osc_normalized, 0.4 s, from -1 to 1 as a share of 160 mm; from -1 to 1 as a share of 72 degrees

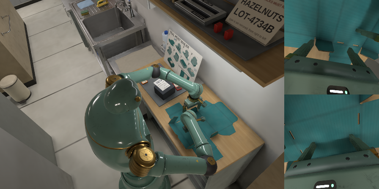R 409 -43 16, 13 1 -99, 11 -99 0, 109. L 483 90 47, -11 -5 -99, -99 -11 12, 110. Base. Camera 71 -570 1212, 10 63 -77, 93 -34 -16

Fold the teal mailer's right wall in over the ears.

[0.000, 0.000, 0.000, 0.000, 0.000, 0.000, -0.99, -0.120, -0.016, 0.083, 0.005, -0.023, -0.004, -1.00, 0.000, 0.000, 0.000]
